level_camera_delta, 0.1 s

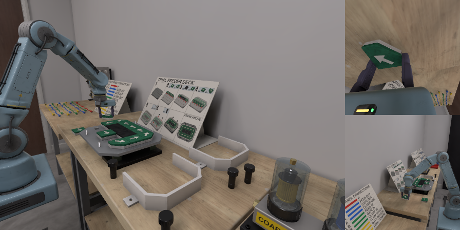R -396 269 973, 0 100 -1, -88 0 -47, 54. Base. Camera 315, 1 26 97, 100 -2 0

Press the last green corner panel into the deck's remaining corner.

R515471450500534500491
